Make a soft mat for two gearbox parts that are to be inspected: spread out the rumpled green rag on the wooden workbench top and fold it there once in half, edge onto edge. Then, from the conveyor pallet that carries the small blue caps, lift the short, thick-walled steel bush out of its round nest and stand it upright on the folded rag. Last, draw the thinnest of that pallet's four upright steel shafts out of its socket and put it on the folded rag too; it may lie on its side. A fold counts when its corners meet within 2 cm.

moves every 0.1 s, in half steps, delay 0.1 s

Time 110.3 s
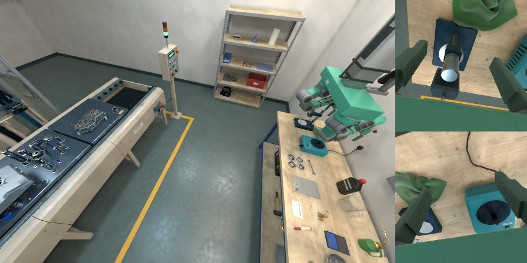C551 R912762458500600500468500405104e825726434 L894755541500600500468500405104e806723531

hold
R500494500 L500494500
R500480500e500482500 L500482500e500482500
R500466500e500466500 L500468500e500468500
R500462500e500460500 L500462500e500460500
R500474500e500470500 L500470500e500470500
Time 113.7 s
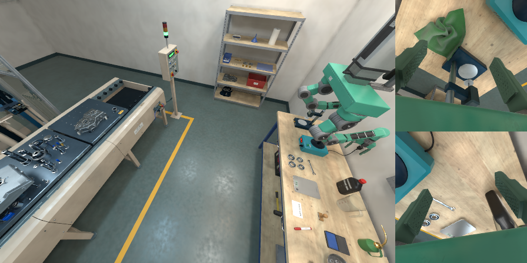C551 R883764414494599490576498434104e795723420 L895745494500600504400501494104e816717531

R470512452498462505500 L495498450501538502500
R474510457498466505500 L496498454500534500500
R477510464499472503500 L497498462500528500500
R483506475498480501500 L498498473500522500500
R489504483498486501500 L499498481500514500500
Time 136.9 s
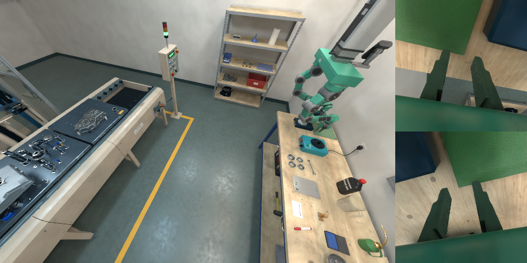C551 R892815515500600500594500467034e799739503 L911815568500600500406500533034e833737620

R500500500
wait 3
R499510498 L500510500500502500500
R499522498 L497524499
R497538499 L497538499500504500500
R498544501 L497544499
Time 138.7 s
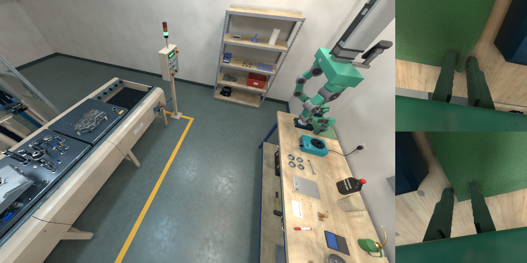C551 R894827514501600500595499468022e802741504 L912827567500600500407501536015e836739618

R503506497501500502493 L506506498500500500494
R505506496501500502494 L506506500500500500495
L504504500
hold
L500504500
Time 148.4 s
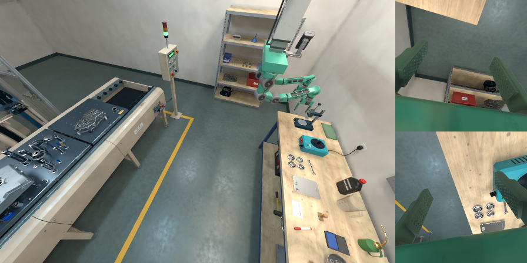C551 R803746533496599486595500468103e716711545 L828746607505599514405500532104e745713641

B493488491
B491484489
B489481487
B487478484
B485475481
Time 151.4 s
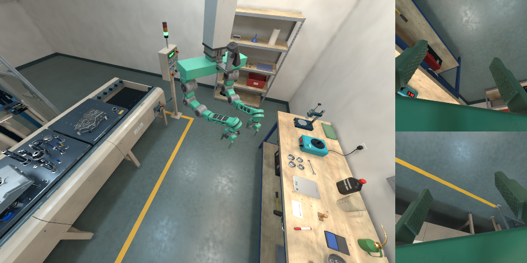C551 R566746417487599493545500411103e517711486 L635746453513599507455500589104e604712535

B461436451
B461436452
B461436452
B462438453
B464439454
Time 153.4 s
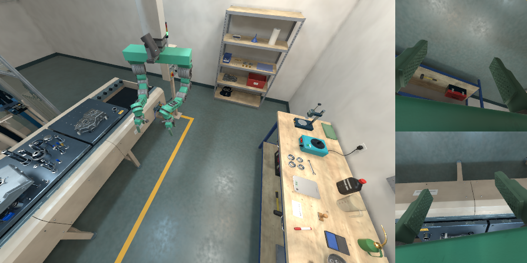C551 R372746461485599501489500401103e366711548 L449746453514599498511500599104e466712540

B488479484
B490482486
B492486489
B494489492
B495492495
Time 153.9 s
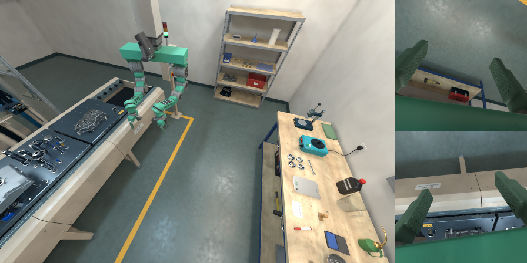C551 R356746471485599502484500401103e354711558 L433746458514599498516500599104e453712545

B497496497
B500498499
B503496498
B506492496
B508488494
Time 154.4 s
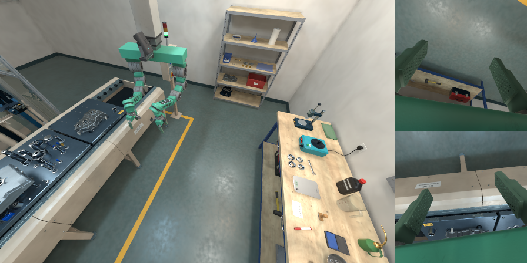C551 R353746472485599502483500401103e351711560 L430746459514599498517500599104e450713545

B511483493
B513479491
B516475489
B519471487
B521467486
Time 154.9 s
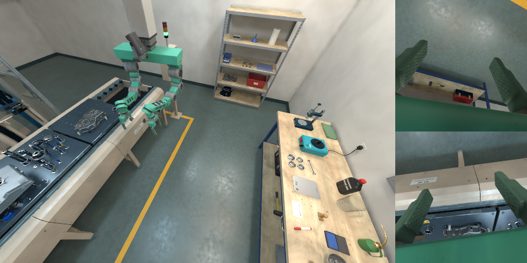C551 R339746469485599503480500402103e340711557 L416746454514599497520500598104e438713540

B523463484
B525460482
B527457481
B530454479
B531451478
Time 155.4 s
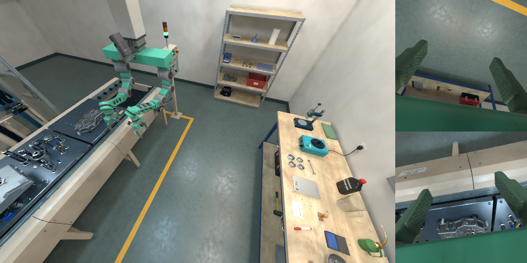C551 R310746464486599504474500403103e316711553 L385746444514599496526500597104e413713529

B533448477
B535445476
B536443475
B537441474
B537440473
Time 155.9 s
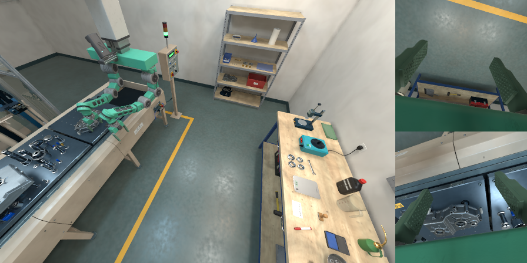C551 R263746461486599505465500406103e282711548 L336746433514599495535500594104e376712516

B539438472
B539437472
B540436472
B540436472
B541435472
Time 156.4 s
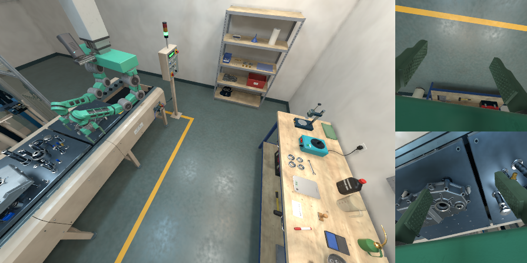C551 R213746462487599506456500410103e241711547 L283746427513599494545500589104e332712505

B540436472
B540436471
B540437472
B539438473
B536439473
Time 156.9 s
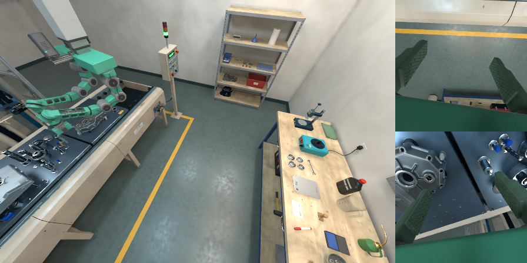C551 R163746468487599508446500416103e200711550 L229746426512599492554500584104e285712499

B527438473
B519438475
B516439476
B517442476
B518445477
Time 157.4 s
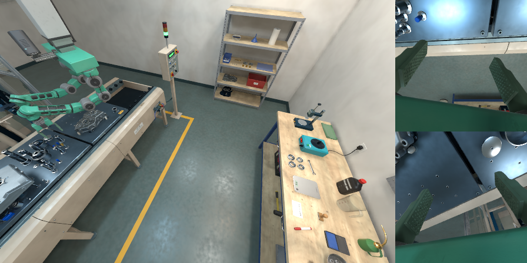C551 R120746486488599509439500421103e164711562 L182746438511599491562500579104e244712503

B519448479
B519452481
B518456482
B517459483
B516463484
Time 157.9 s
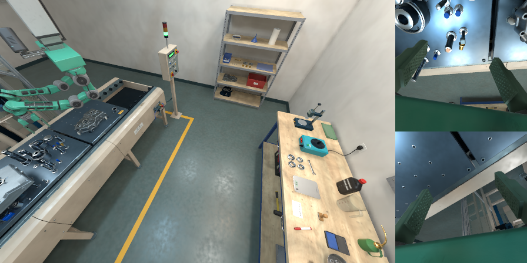C551 R088746502489599510433500426103e136711576 L146746450511599490567500574104e212712511

B514467486
B512472488
B511476490
B510480492
B508484494
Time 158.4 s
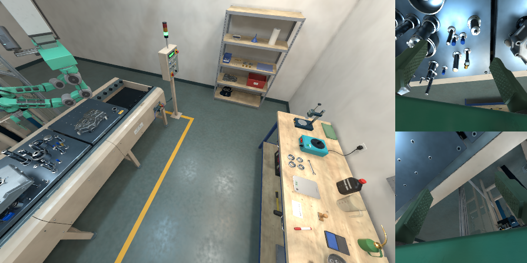C551 R068746513489599510429500429103e119711585 L124746458510599490571500571104e191712516

B505489496
B503494497
hold
hold
hold
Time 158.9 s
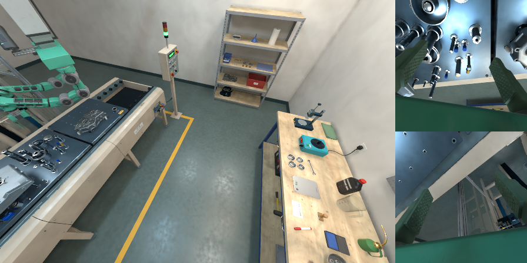C551 R063746516489599510429500430103e114711588 L118746460510599490572500570104e185712518

hold
hold
R498500501500504500460 L504502488500498500472
R498500501497510499460 L506504474501498502500
R496500502496516500460e498498505 L513508453503496503500
R495500504493524499500 L518510439504494505500
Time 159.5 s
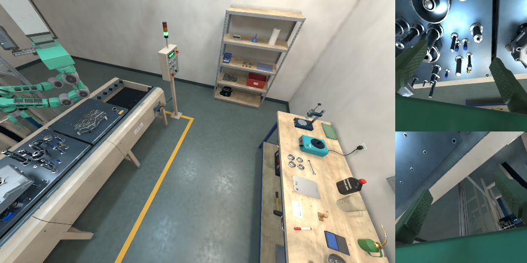C551 R063746516490599510426499432102e114712588 L119747457510599490571500571104e185713517

R492500506493530499460 L525514418504494505500
R492502506490534497463 L526514405502492506500
R491500504490536497500 L528514400505492507500
R490502506490538497500 L530516399505490507500
R490500506491536499500 L529516397505492507500
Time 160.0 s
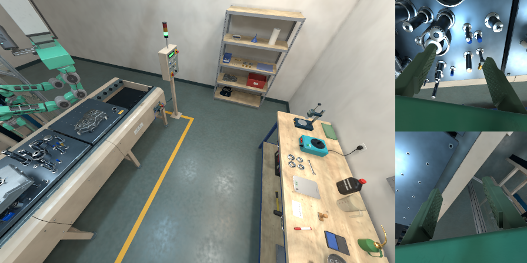C551 R061746517493600505413496452065e113714590 L124750439507600494567500574076e183712505

R490500506491536499500 L528516400503492507500
R489500505490536497500 L525514412502492506500
R490500506490538497500 L521512424502492506500
R490500506490538497500 L515508446
R490500506490536497500 L511506463499498503500
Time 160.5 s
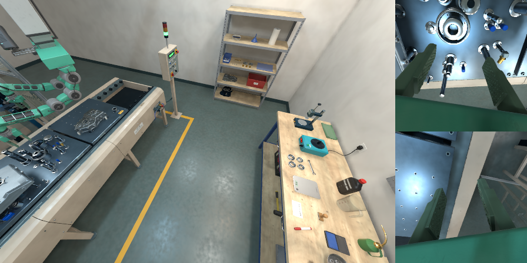C551 R059746518495600499401495484050e111718592 L131754414502600500561499579076e183706490

R490500506490536497500 L504504483
R487500505491536499500
R489500505490538497500 L500500500500500500500
R489500505490536497500
R489498505493532499500
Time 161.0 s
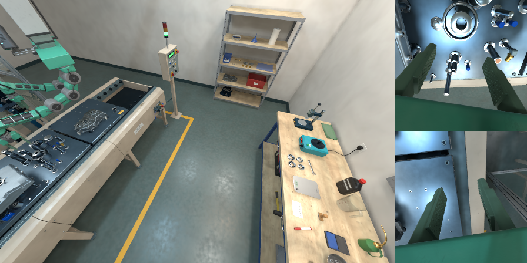C551 R056746520495599491402497521050e111723594 L133755407500600500560500580076e183704487

R491500504493528499500
R494500502496520500500
R497502503497512499500
R498500501498506501500
hold
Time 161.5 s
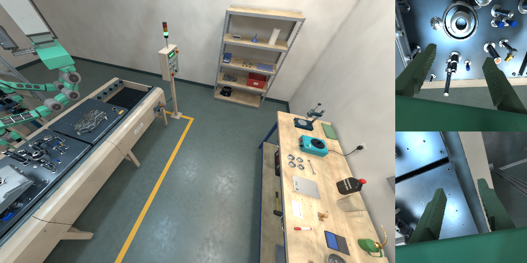C551 R054746521494599487409500542050e111725595 L133755407500600500560500580076e183704487

R500500500500500500500
hold
L498502501500500500496
L496516502
L493536503
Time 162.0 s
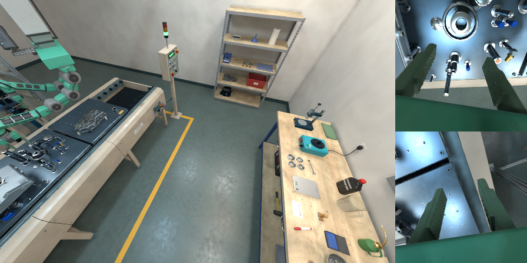C551 R053746521493599486410500543050e111725596 L132755407500600500560500580076e183704487

L485564506
L481584508
L481594508
L487592505
L491588504
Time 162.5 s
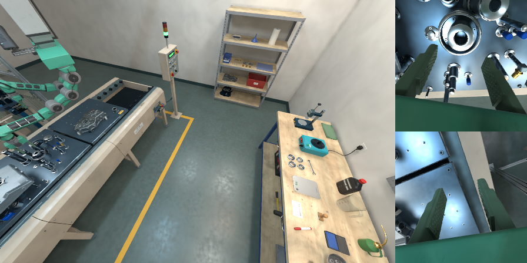C551 R053746521493599486410500543050e111725596 L129772409500600500560499580072e181708487

L496578502
L497564499
L499550498
L499534498
L500520500
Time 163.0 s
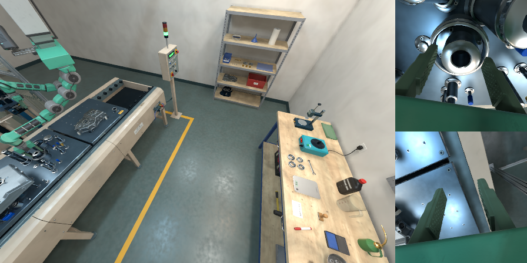C551 R053746521493599486410500543050e111725596 L128791409500600500560500580072e180709486

hold
L500502500
L500500500500500500460
L500500500500500500460
L500500500500500500460
hold
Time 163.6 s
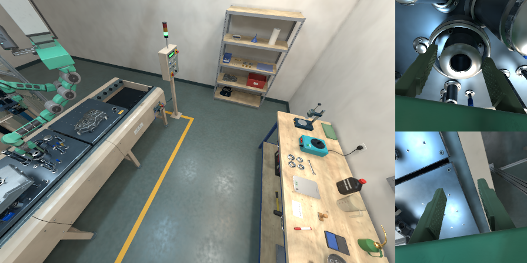C551 R053746521493599486410500543050e111725596 L128793409500600500560500580071e180709486

L500500500500500500460
L500500500500500500460
L500500500500500500490
L500500500500500500490
L500500500500500500490
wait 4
L500492500
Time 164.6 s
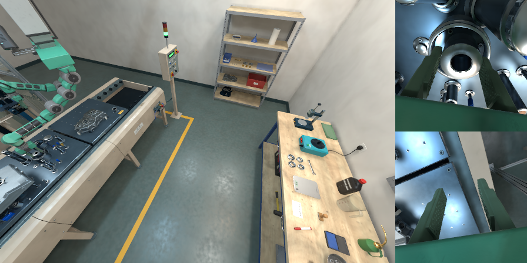C551 R053746521493599486410500543050e111725596 L128793410500600500560500580058e180709486

L500484500
L501468497
L499448492
L501430491
L505414491
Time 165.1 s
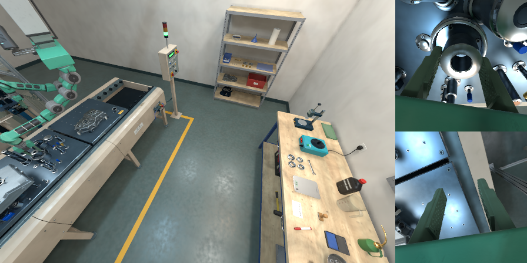C551 R053746521494599486410500543050e111725596 L128787410500600500560500580058e180710487

L511402489
L515394485
L516396487
L513398495
L505412513
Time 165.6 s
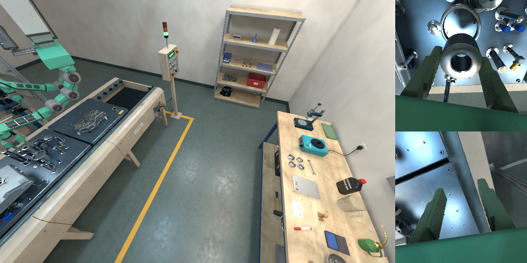C551 R054746521494599487410500543050e111725596 L131765408500600500560500580058e182707487

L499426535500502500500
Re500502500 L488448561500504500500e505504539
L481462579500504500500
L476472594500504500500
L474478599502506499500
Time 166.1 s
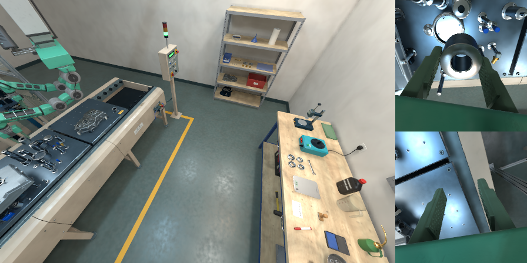C551 R053746521494599487410500543050e111725595 L130749422500600499562500579058e184707494

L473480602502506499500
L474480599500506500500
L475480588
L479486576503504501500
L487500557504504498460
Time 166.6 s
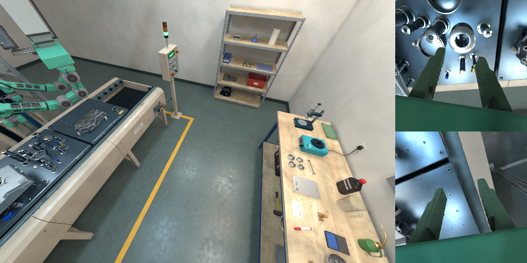C551 R053746521494599487410500543050e111725595 L124743446500600499565501576048e186712509

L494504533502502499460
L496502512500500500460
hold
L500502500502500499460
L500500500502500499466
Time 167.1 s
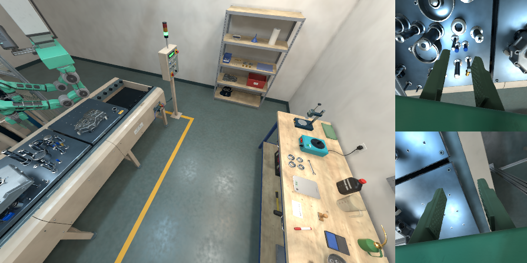C551 R053746521493599486410500543050e111725595 L122744452500600500566500575030e187713513

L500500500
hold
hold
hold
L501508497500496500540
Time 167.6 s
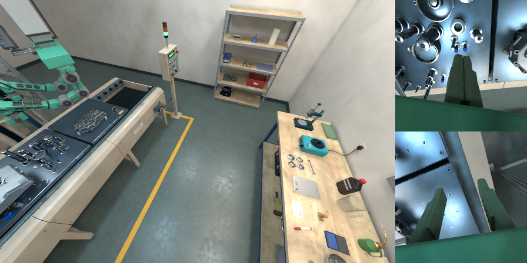C551 R053746521493599486410500543050e111725595 L122744452500600500566500575000e187713512

L501520497499492498540
L501534497498484496540e501510502
L500546496498478494540e502512504
L501560493495472493540
L501570493495468493540
